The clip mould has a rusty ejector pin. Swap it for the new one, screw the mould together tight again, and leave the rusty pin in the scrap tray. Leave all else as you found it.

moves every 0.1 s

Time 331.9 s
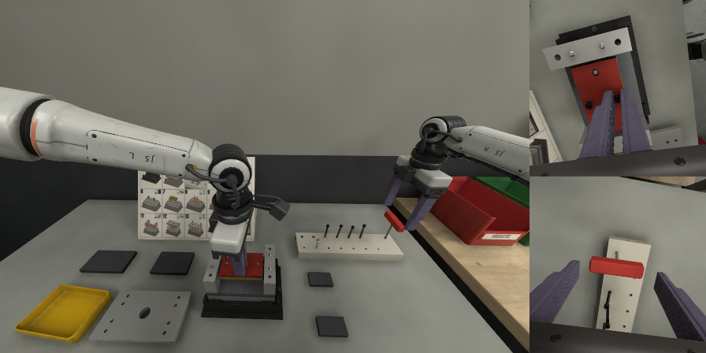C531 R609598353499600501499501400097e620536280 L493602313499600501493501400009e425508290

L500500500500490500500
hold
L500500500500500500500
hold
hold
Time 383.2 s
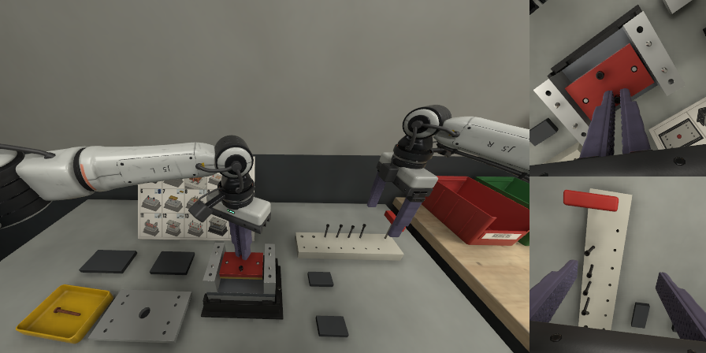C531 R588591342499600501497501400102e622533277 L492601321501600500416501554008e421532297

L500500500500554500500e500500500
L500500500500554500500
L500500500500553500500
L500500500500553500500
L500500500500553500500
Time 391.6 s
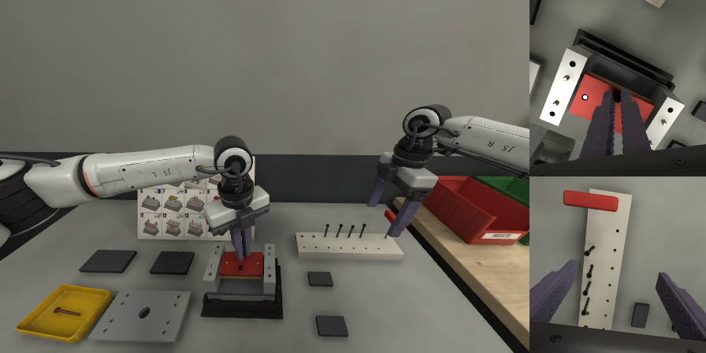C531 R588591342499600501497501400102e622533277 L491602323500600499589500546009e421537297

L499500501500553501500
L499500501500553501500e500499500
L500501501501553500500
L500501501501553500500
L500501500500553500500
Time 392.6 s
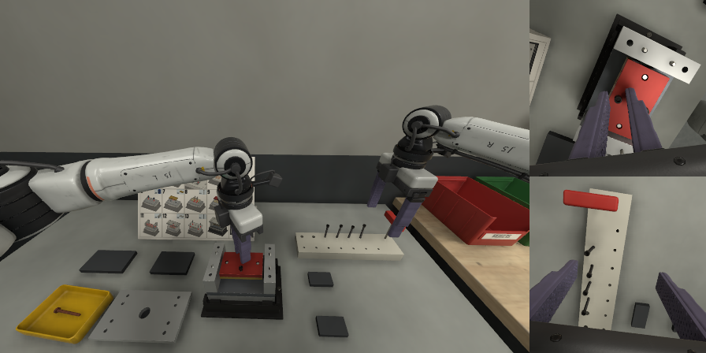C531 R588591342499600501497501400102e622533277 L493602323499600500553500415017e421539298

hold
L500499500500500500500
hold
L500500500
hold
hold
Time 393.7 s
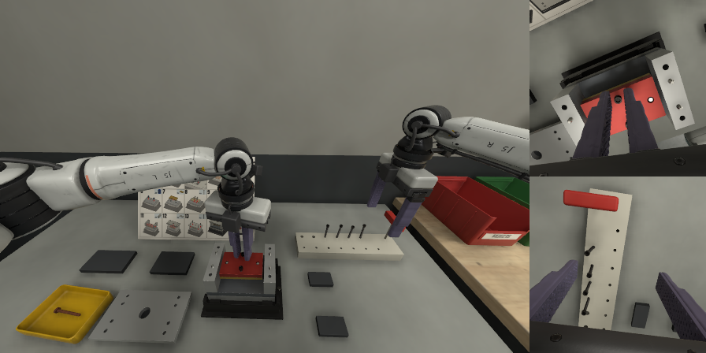C531 R588591342499600501497501400102e623533277 L492602323499600500596501473017e421538297

L500499501500446500500
L500500500500447500500
L500500500500447500500
L500500500500447500500
L500500500500447499500e499495499
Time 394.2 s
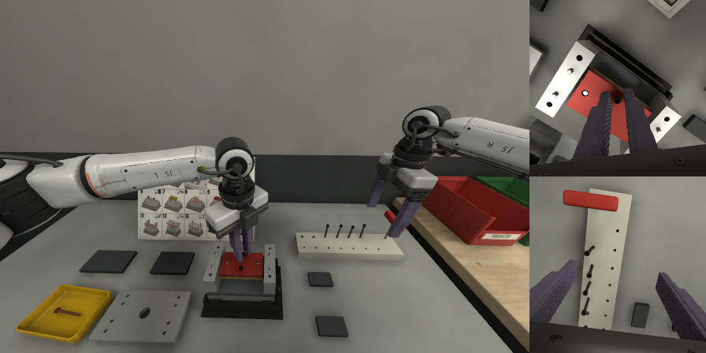C531 R588591342499600501497501400102e622533277 L491602323500600499566501575017e421537298

L500500500500447499500
L500500500500447500500
L500499500500447500500
L500499500500446500500
L499500500500446500500
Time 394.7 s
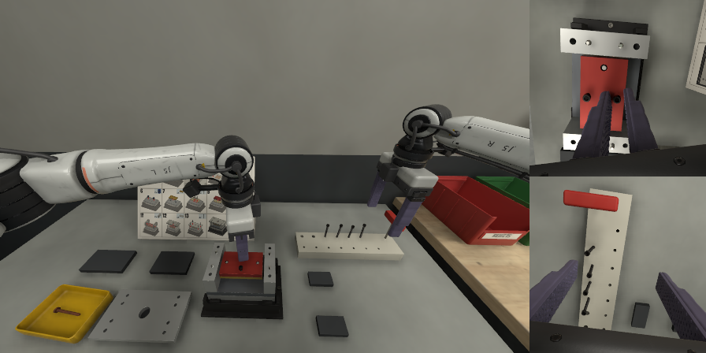C531 R588591342499600501497501400102e622532277 L491601322501600500470501595017e421534297

L500500499500447500500
L500500499500447500500e499494499
L501500500500447500500
L501500500500447500500
L500500500500447500500
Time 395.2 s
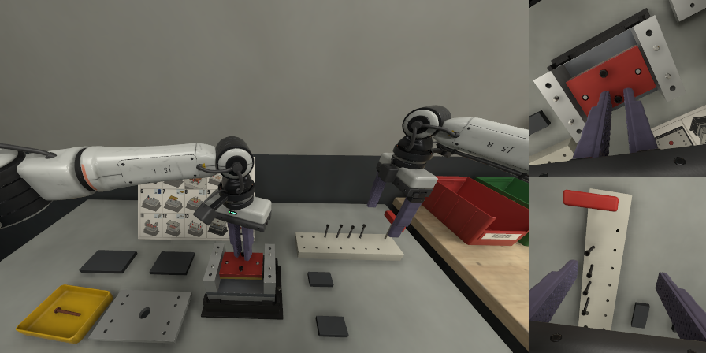C531 R588591342499600501497501400102e622533277 L492602321501600500403501525017e421532297

L500500501500447500500
L499500501500447500500
L500500500500447500500
L500500500500446500500e501493499
L500500500500446500500
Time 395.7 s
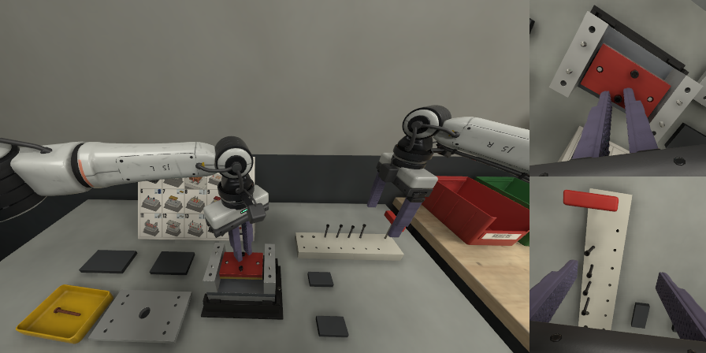C531 R588591342499600501497501400102e622533277 L493602322500600501429501430017e421530297

L500499500500447500500
L500500500500447500500
L500500500500451500500
L500500499500469500500
hold
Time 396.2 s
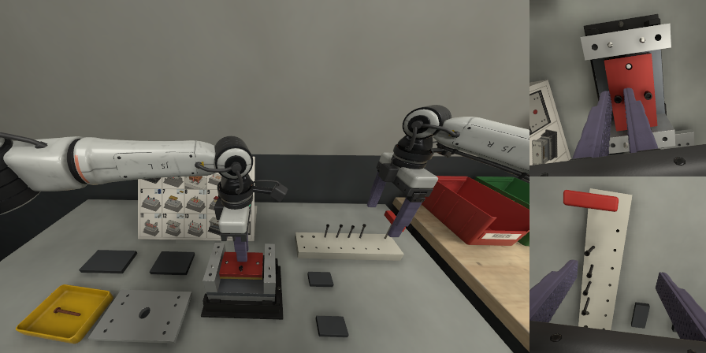C531 R588591342499600501497501400102e622533277 L493602322500600501498501400017e422527296

hold
L500500501500500500483
hold
L500500500
hold
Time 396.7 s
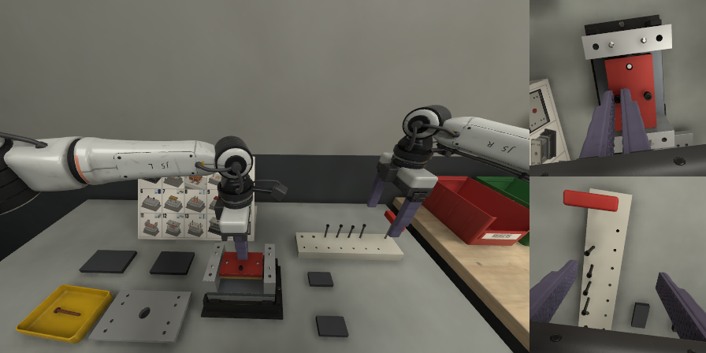C531 R588591342499600501497501400102e622533277 L493602322499600501499501400009e422527296

hold
hold
L500500500500504500500
L500500500500523500500
L500500500500543500500
L500500500500552500500e501503501
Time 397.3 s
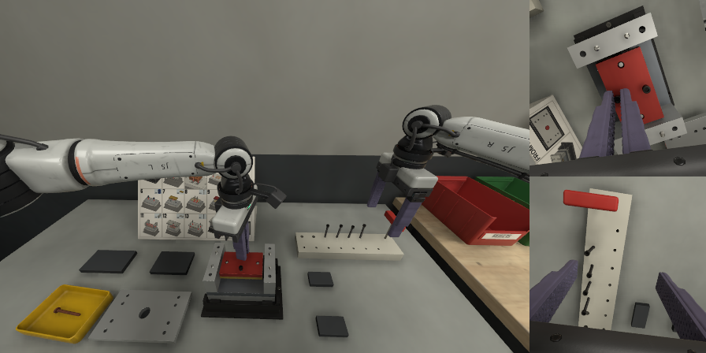C531 R588591342499600501497501400102e622533277 L493602322500600501465501406008e421528296

L500500500500553501500
L500500500500553501500
L500500500500553500500
L500500500500553500500
L500500500500554500500
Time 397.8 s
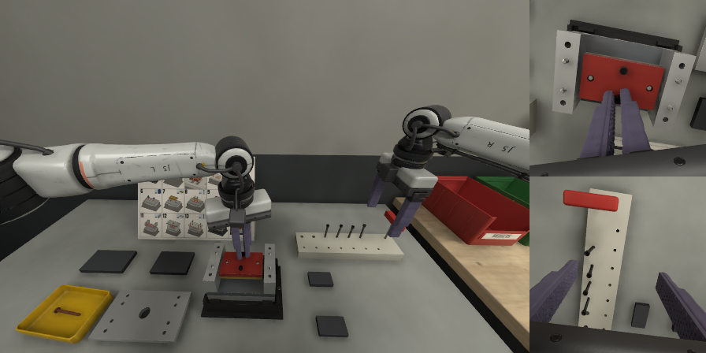C531 R588591342499600501497501400102e622533277 L492602321500600501405501470008e421531297

L500500500500554500500
L500500500500553500500
L500500500500553500500
L500500500500553500500e500501500
L500500500500553500500
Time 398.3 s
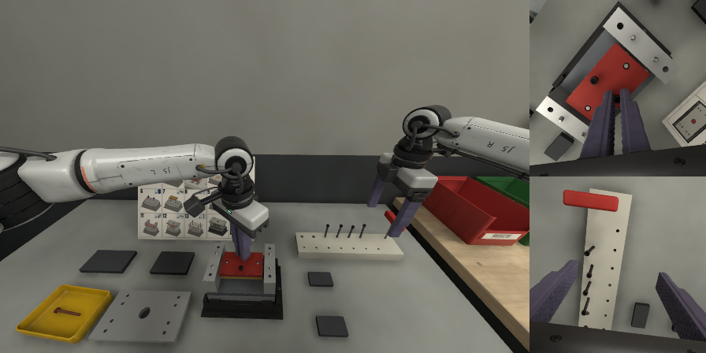C531 R588591342499600501497501400102e622533277 L491602321501600500432501573008e421533297

L500500500500554500500
L500500500500554500500
L500500500500553500500
L500500500500553501500
L500501501500553501500
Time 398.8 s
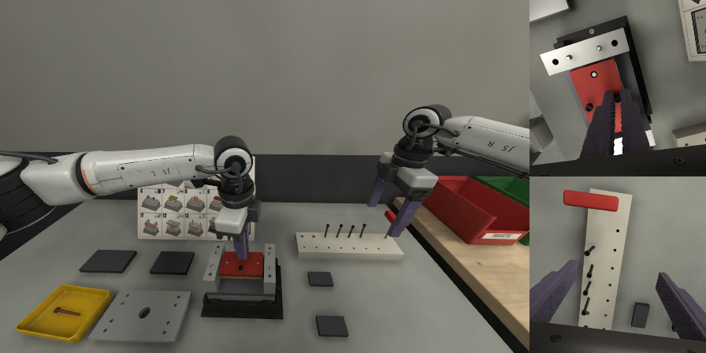C531 R588591342499600501497501400102e622532277 L491601322501600499527500596008e421535297

L500501501500553500500
L500501500500554500500
L500501500500554500500e500500500
L500501500500553500500
L500500500500553500500
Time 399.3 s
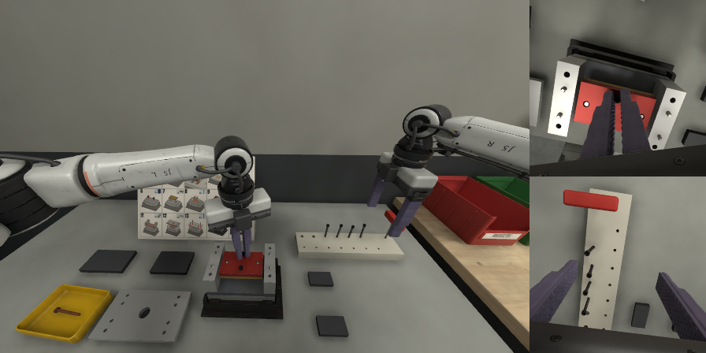C531 R588591342499600501497501400102e622533277 L492602323500600499596500527008e421536297

L500500500500554500500
L500500500500554500500
L499500500500553500500
L499500500500553501500
L499501500500549501514
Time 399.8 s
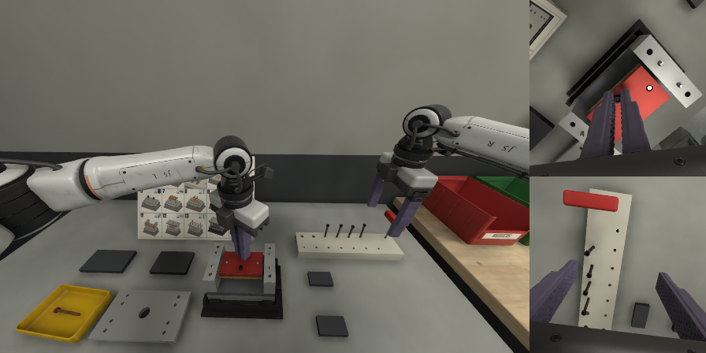C531 R588591342499600501497501400102e622532277 L492602323499600500573501432008e421538298

L499501500500531500509
hold
hold
hold
hold
hold
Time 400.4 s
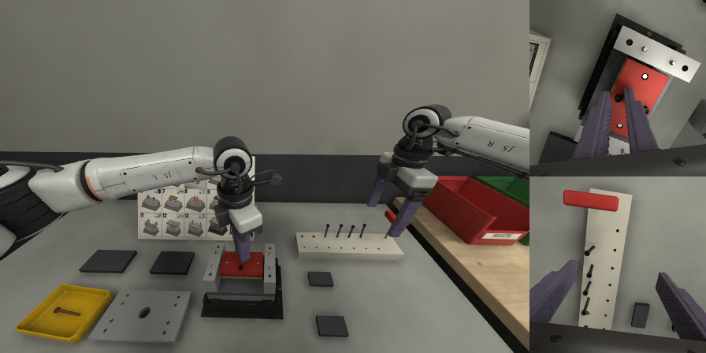C531 R588591342499600501497501400102e622532277 L492602323499600500552500414017e421539298

hold
L501499500500478500500e501495500
L501499500500455500500
L501500500500447500500
L500500500500447500500
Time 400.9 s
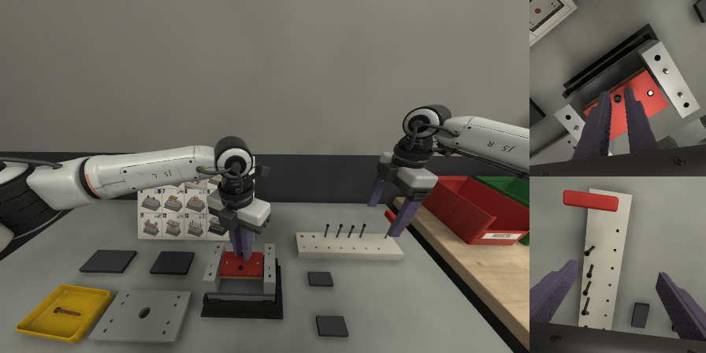C531 R588591342499600501497501400102e622532277 L492602323499600499593501463017e421538298

L500500500500447500500
L500500500500447500500
L500500500500447500500
L500499500500447500500
L500500500500447500500e501495500
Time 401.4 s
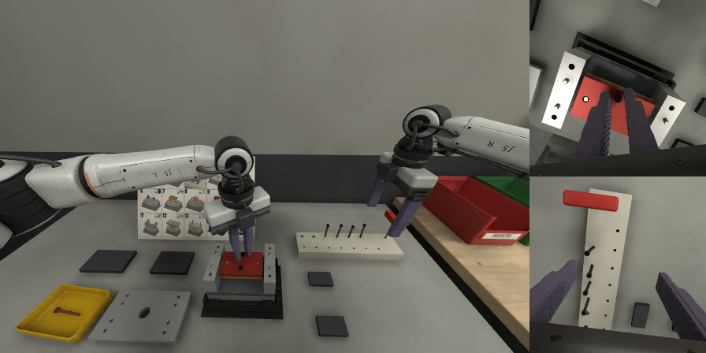C531 R588591342499600501497501400102e622533277 L491602323500600499581501559017e421537297

L500500500500447500500
L500500500500447500500
L500500500500447500500
L501500500500447500500
L501500500500447499500
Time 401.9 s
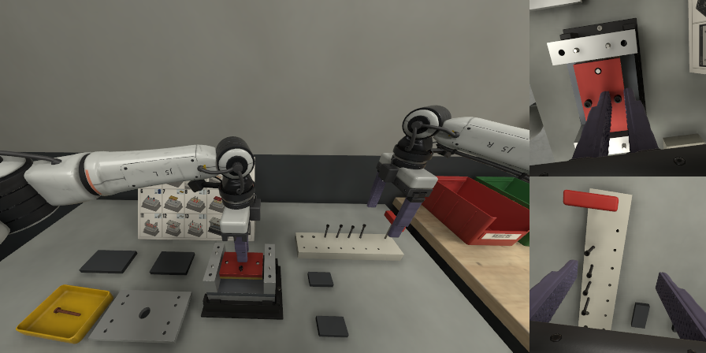C531 R588591342499600501497501400102e622533277 L491602322500600499502501600017e422535297

L500500500501447500500e499495499
L500500500500447500500
L501500500500447500500
L500500500500446500500
L500499500500447500500e500493499
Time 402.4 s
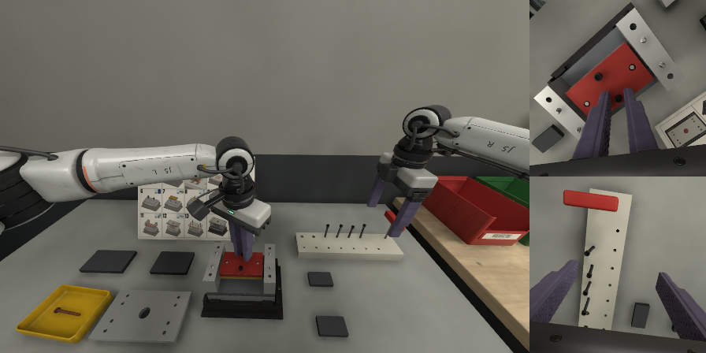C531 R588591342499600501497501400102e622533277 L492602321501600500411501545017e421533297

L500499500500447500500
L500500500500447500500
L500500500500447500500
L500500500500447500500
L500500500500447500500
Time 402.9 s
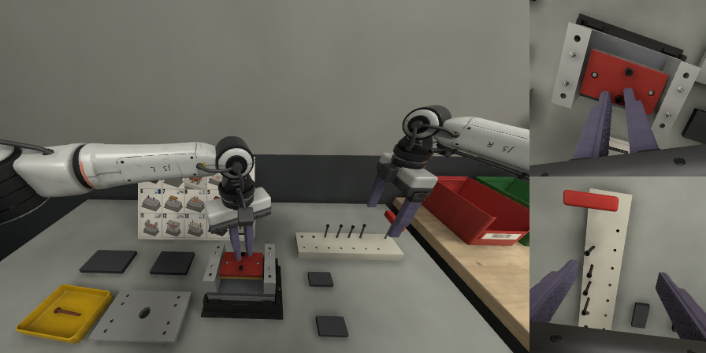C531 R588591342499600501497501400102e622533277 L493602321501600501410501457017e422530297

L500500500500447500500
L500500500500447500500e502492499
L500500500500447500500
L500499500500450500500
L500500500500469500500
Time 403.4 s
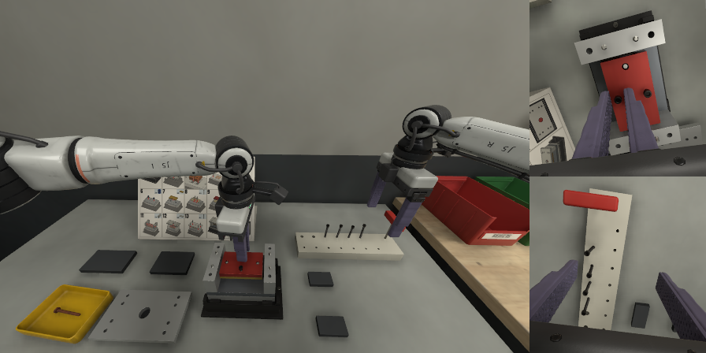C531 R588591342499600501497501400102e622533277 L493601322499600501493501400017e422527296

hold
hold
L500499500500500500483
hold
L500500500
